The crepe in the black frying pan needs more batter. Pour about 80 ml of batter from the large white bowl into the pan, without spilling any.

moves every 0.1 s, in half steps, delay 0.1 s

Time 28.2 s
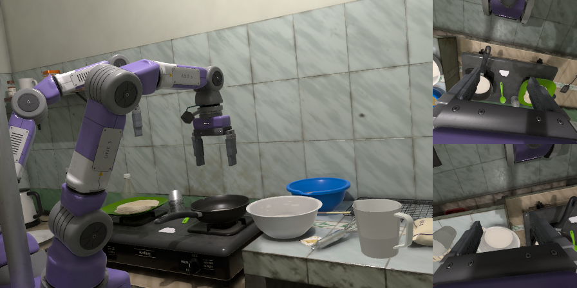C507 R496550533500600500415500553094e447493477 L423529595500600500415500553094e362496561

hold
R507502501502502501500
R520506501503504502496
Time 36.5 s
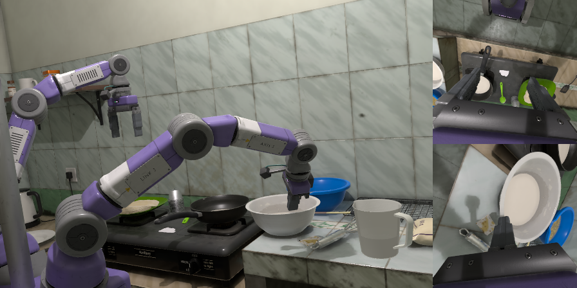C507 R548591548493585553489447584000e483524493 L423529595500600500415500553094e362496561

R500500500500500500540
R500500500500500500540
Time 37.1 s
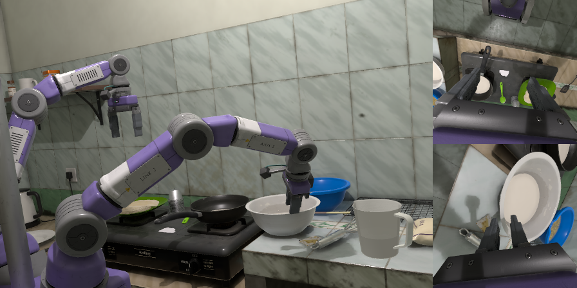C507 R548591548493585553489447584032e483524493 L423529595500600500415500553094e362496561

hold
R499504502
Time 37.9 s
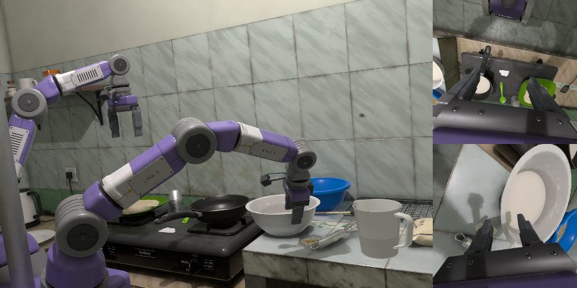C507 R548599552493586550488449585050e485528496 L423529595500600500415500553094e362496561

R494526513
R497516507
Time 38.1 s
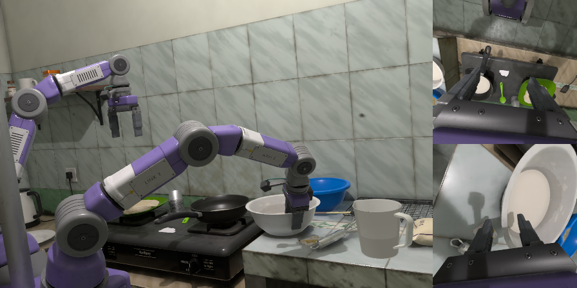C507 R548603554493587550488450586049e486530497 L423529595500600500415500553094e362496561

R499506504
hold
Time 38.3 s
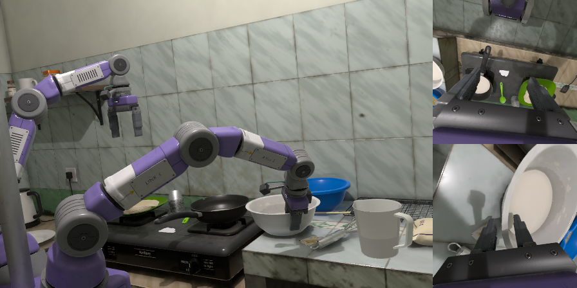C507 R547605555493587549488450586036e486530498 L423529595500600500415500553094e362496561

hold
R500500500500500500464
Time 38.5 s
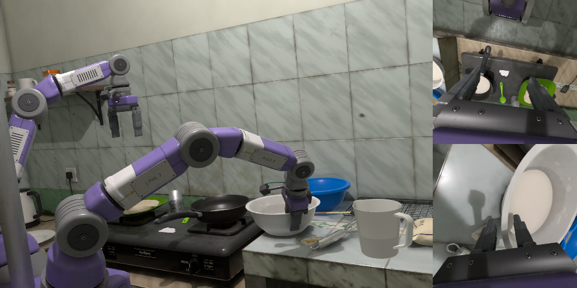C507 R547605555493587550488450586036e486530498 L423529595500600500415500553094e362496561

hold
hold
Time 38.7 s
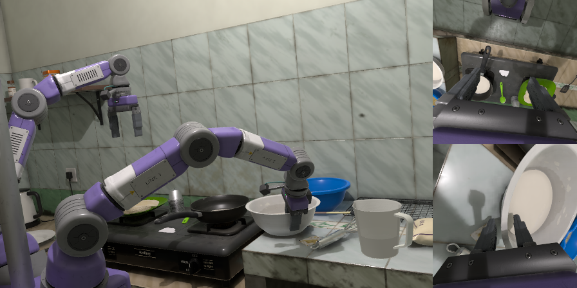C507 R547605555493587550488450586036e486530498 L423529595500600500415500553094e362496561

hold
hold
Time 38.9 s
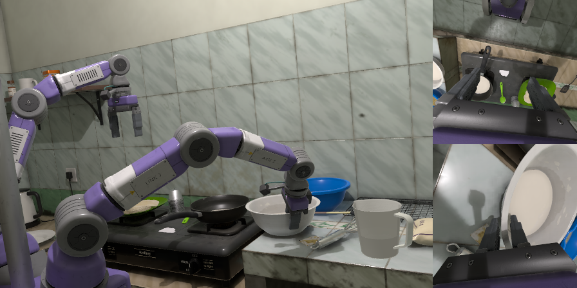C507 R547605555493587550488450586018e486530498 L423529595500600500415500553094e362496561

R501502496
R501500496
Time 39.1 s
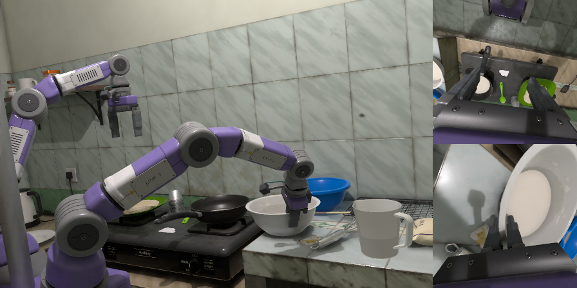C507 R547604556493586550488450586014e486530498 L423529595500600500415500553094e362496561

R501492496502500501500
R501482496504500501500
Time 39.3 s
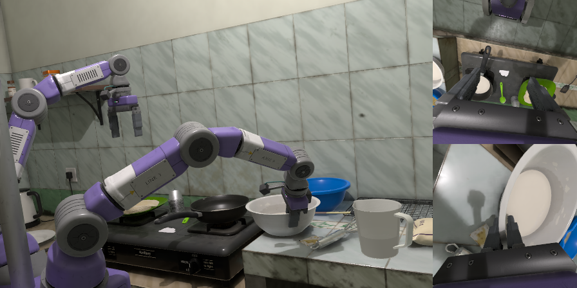C507 R547604555493586550488450585014e486530498 L423529595500600500415500553094e362496561

R501470498504500501500
R500458503504500501500
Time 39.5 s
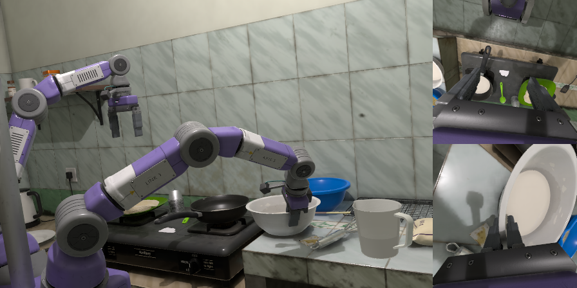C507 R547604555493586551488448585014e486530497 L423529595500600500415500553094e362496561

R501446508
R500444503508500499500
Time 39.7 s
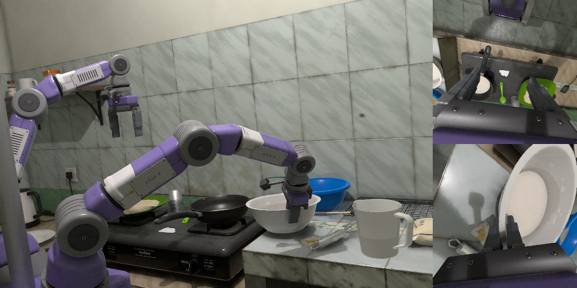C507 R547600555492586550488449585014e485529497 L423529595500600500415500553094e362496561

R501454498
R500470500
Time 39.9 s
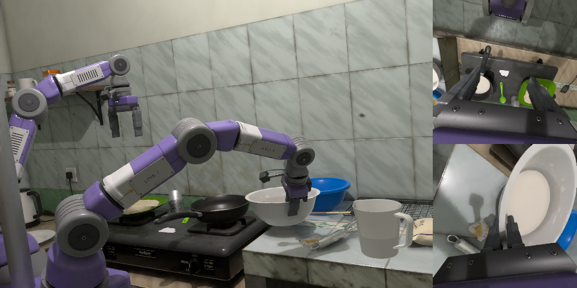C507 R548596555493586551488449585014e484527497 L423529595500600500415500553094e362496561

R500486503
hold
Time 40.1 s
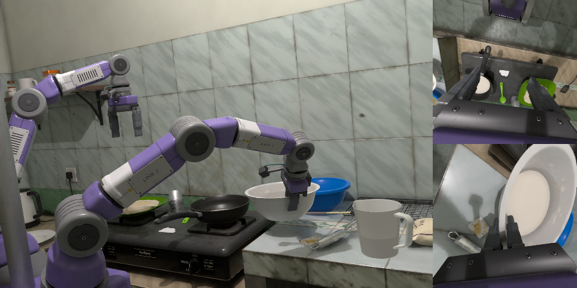C507 R548592555493585552488448585014e484526497 L423529595500600500415500553094e362496561

R500494500
R498494499506500502500
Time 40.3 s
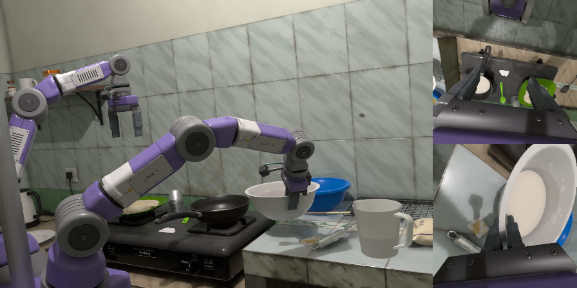C507 R548591555493585552488448584014e484526497 L423529595500600500415500553094e362496561

hold
hold
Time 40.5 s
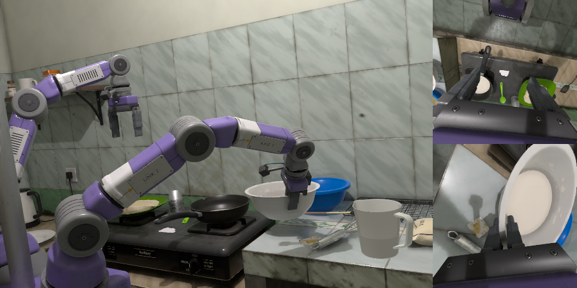C507 R548591555493585552488448584014e484526497 L423529595500600500415500553094e362496561

R499492502
R496486502
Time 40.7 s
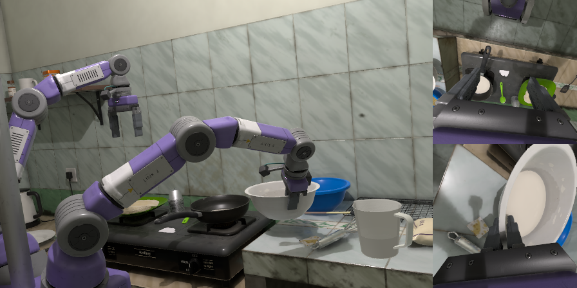C507 R548591555492585552488447584014e484526497 L423529595500600500415500553094e362496561

R488476506506500499500
R480466509
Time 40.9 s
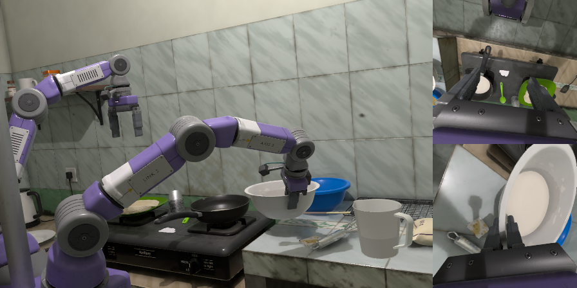C507 R547590555492585552488447584014e484526497 L423529595500600500415500553094e362496561

R469456519503500500500
R460452524500500500500
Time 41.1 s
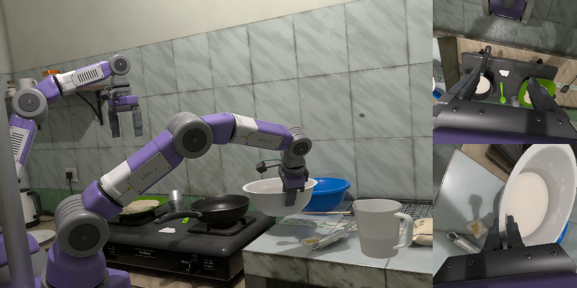C507 R545587556493585552488447584014e482523496 L423529595500600500415500553094e362496561

R448450530496500499500
R440452534491500498500
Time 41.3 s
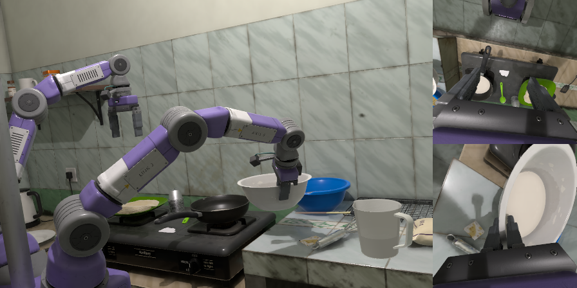C507 R541582559493586551488449585014e479519497 L423529595500600500415500553094e362496561

R429460541487500500500
R425470545484500500500
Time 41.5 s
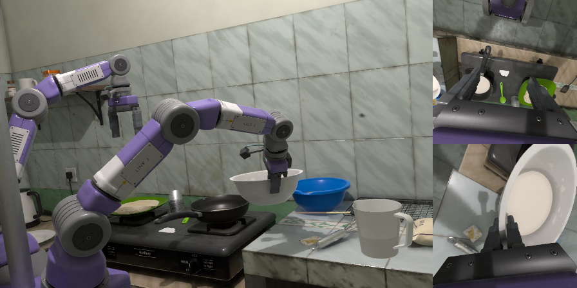C507 R537579561494588548488452587014e474514498 L423529595500600500415500553094e362496561

R424478544481500498500
R422482540481498498500
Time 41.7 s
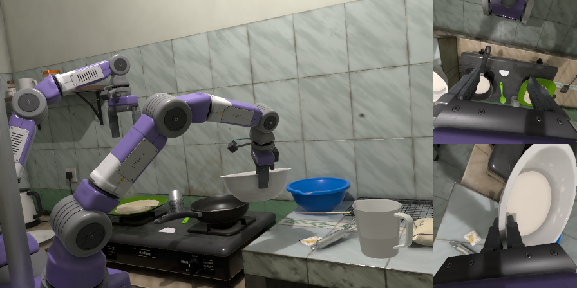C507 R527575567495592539488461591014e469510501 L423529595500600500415500553094e362496561

R422486537483498499500
R426490535486500499500
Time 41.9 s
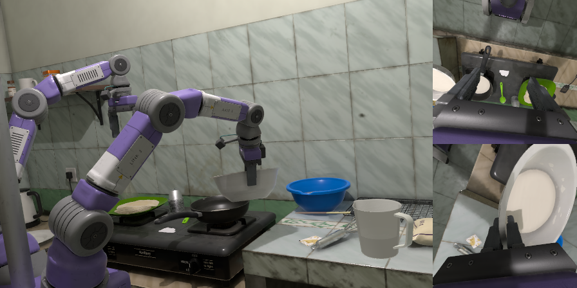C507 R518573572496596529488470595014e465507504 L423529595500600500415500553094e362496561

R436494536490500500500
R444496532494498501500
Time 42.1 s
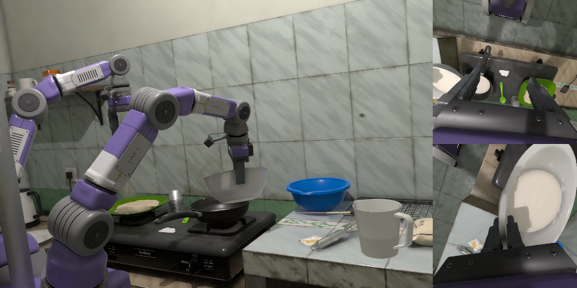C507 R512573574497597523488477596014e461506508 L423529595500600500415500553094e362496561

R457496525499498502500
R469494516502500501500
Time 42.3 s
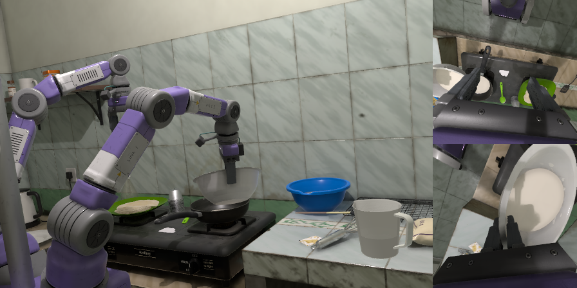C507 R504573579498598517487483598014e459505510 L423529595500600500415500553094e362496561

R481494511
R488496508
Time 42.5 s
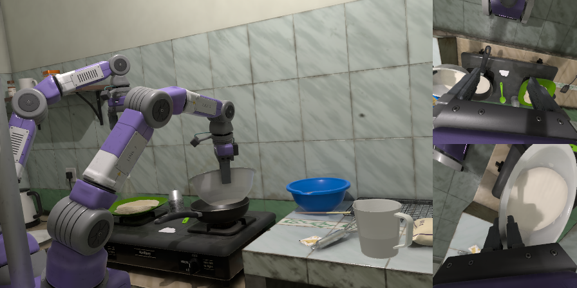C507 R501573580497599516487484598014e458505511 L423529595500600500415500553094e362496561

hold
R498496503503500500500
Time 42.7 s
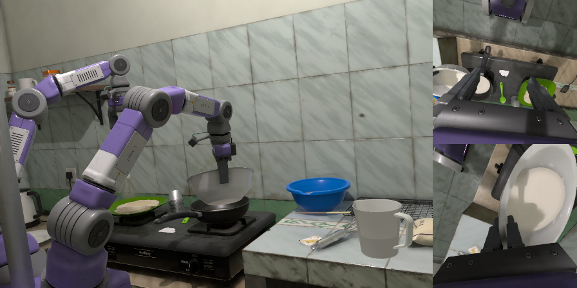C507 R499573582497599516487484598014e457505512 L423529595500600500415500553094e362496561

hold
hold
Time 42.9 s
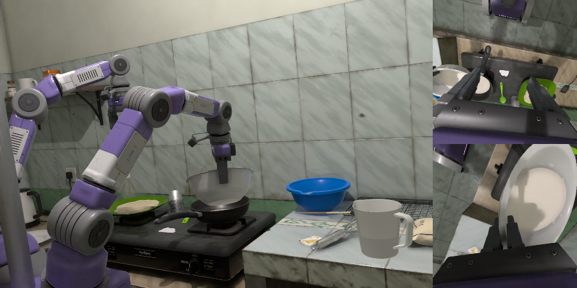C507 R499573582498599515487485598014e457505512 L423529595500600500415500553094e362496561

hold
R500492500503500500500
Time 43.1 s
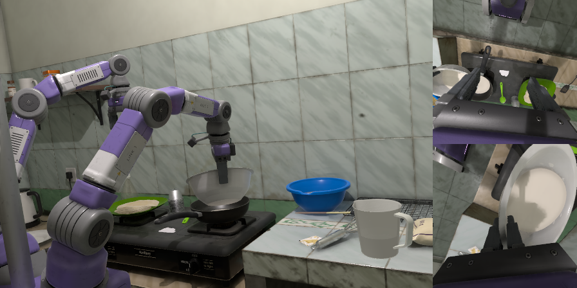C507 R499573582498599515487485598014e457505512 L423529595500600500415500553094e362496561

R500490500500500500500
R499490502498500499500
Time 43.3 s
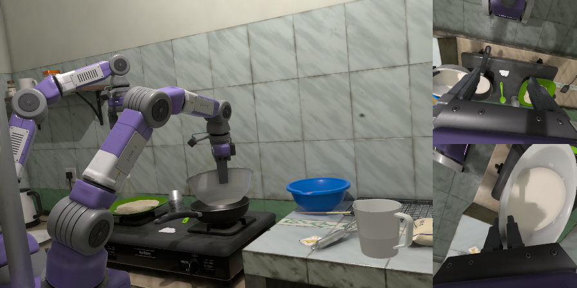C507 R499573582498599514487486598014e457505513 L423529595500600500415500553094e362496561

R499490504498500499500
R499490504500500500500
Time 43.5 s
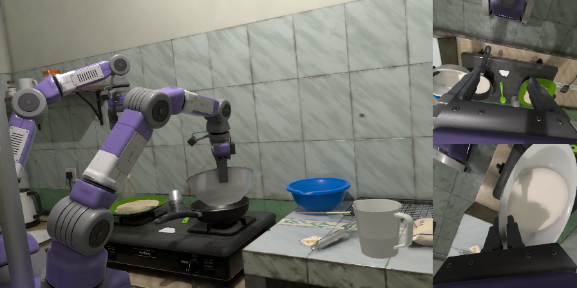C507 R499572582498599512487488598014e457506514 L423529595500600500415500553094e362496561

R499492504
R500492503503500500500
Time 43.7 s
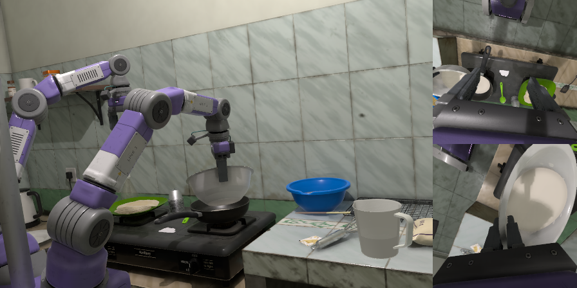C507 R499572582499600510487490599014e457506515 L423529595500600500415500553094e362496561

R500492503503500500500
hold
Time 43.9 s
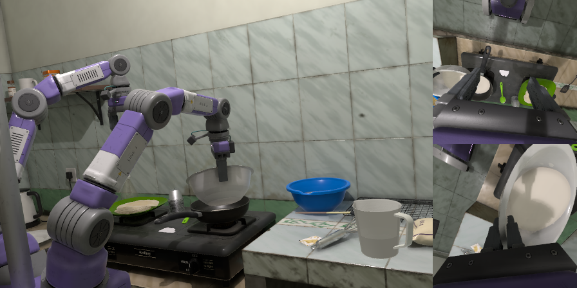C507 R499571582499600509487491599014e457507516 L423529595500600500415500553094e362496561

hold
R500494500503500500500
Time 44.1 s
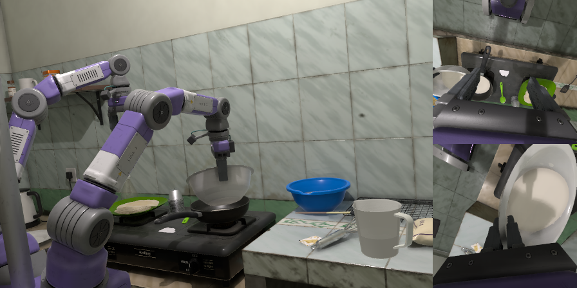C507 R499571583499600509487491599014e457507516 L423529595500600500415500553094e362496561

R499492502500500500500
R499492504497500500500
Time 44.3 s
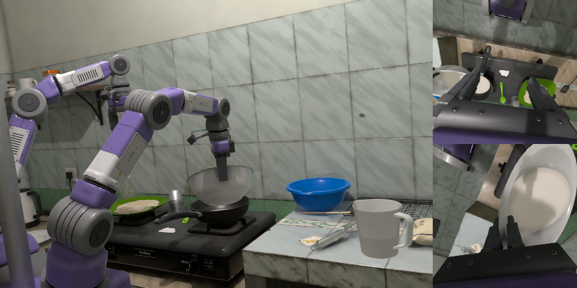C507 R499571582499600508487492599014e457507516 L423529595500600500415500553094e362496561

R498490506498500499500
R498490506498500499500
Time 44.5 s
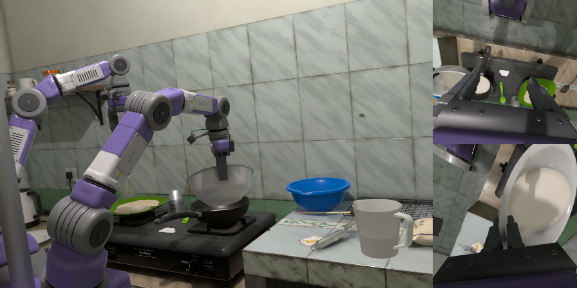C507 R499571583499600506487494599014e457508518 L423529595500600500415500553094e362496561

R498488506497500500500
R499490507497500500500
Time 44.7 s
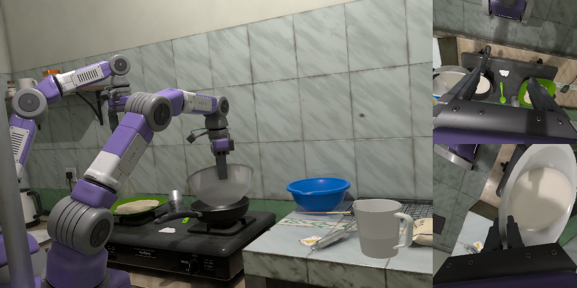C507 R499570583500600503487497599014e457508519 L423529595500600500415500553094e362496561

R499492507
hold
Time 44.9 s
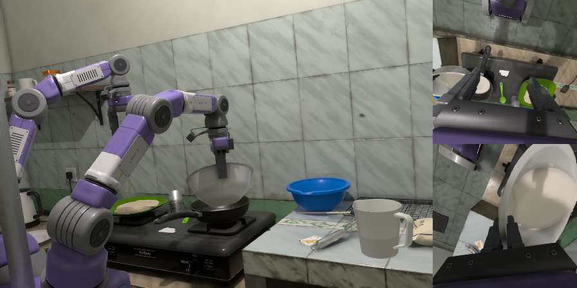C507 R499569584500600500487500599014e457510522 L423529595500600500415500553094e362496561

R500494500
R500494500503500500500
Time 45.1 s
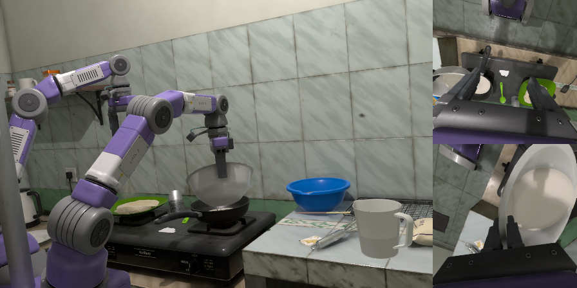C507 R499569584500600500487500599014e457510522 L423529595500600500415500553094e362496561

hold
hold
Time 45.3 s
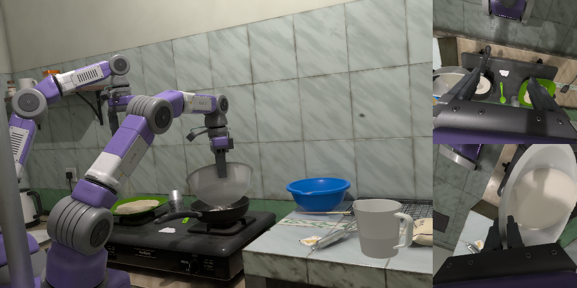C507 R499569584500600500487500599014e456510522 L423529595500600500415500553094e362496561

hold
hold
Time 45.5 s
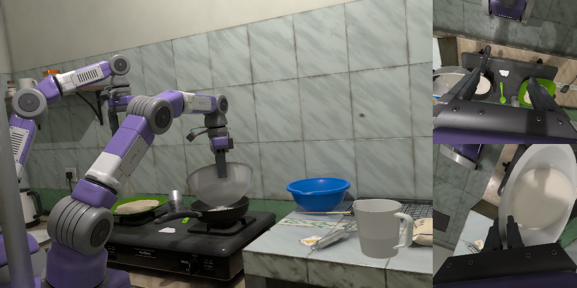C507 R499569584500600499487501599014e456510522 L423529595500600500415500553094e362496561

hold
hold
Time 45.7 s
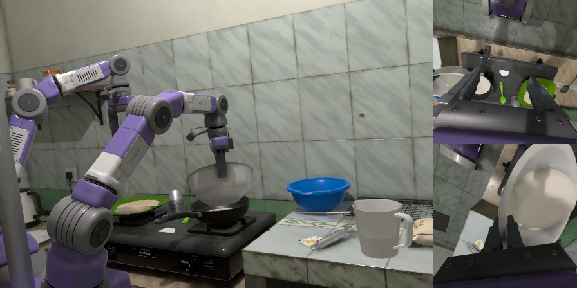C507 R499569584500600499487501599014e456510522 L423529595500600500415500553094e362496561

hold
hold
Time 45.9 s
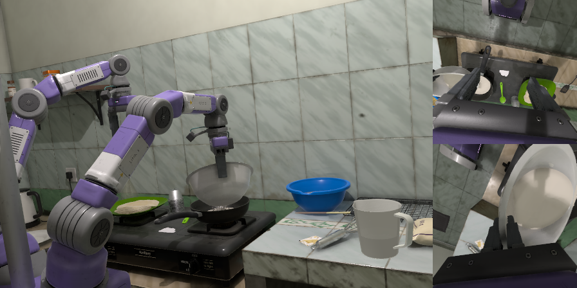C507 R499569584500600499487501599014e456510522 L423529595500600500415500553094e362496561

hold
hold
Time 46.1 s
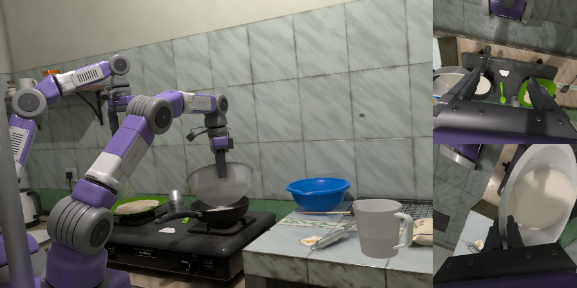C507 R499569584500600499487501599014e456510522 L423529595500600500415500553094e362496561

hold
hold
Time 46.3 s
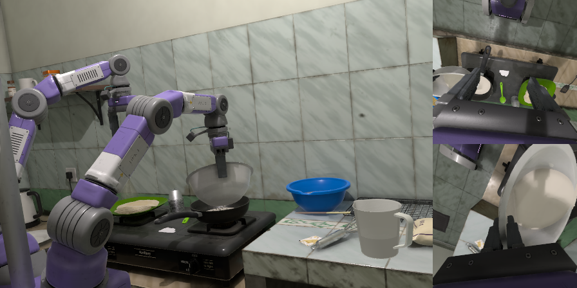C507 R499569584500600499487501599014e456510522 L423529595500600500415500553094e362496561

hold
R501498498506500502500
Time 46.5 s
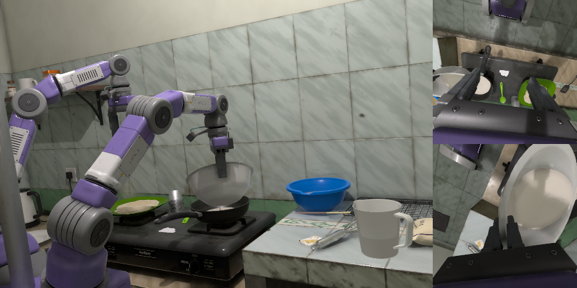C507 R499569584500600499487501599014e456510522 L423529595500600500415500553094e362496561

R500500497507500501500
R501500496510500500500
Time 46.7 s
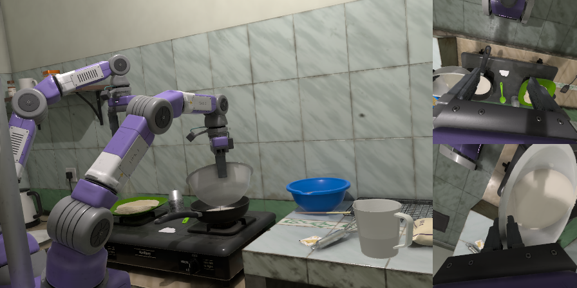C507 R499569584500600500487500599014e457510522 L423529595500600500415500553094e362496561

R499502494512500502500
R499506494516500502500
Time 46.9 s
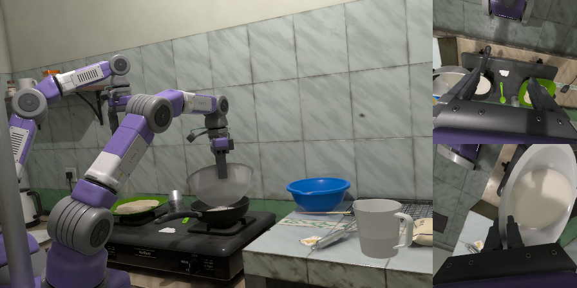C507 R499570584500600501487499599014e457509520 L423529595500600500415500553094e362496561

R499506494516500502500
R499504494514500501500
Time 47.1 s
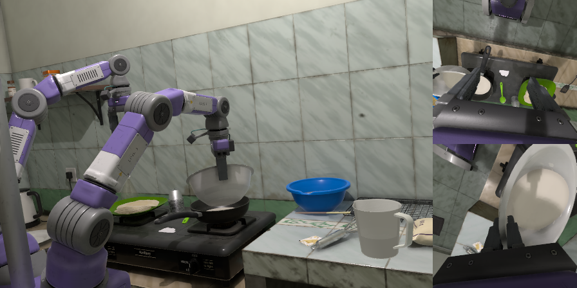C507 R499571583499600507487493599014e457507517 L423529595500600500415500553094e362496561

R501502496513500503500
R500502497512500502500
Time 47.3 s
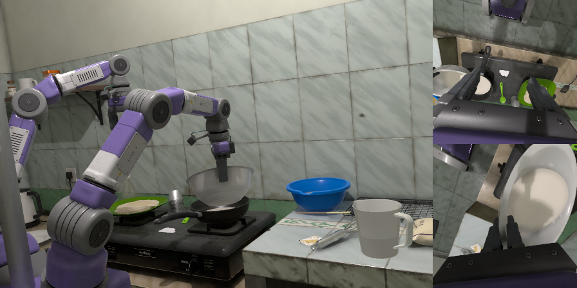C507 R499572582499599511487489599014e457506515 L423529595500600500415500553094e362496561

R502500497509500502500
hold
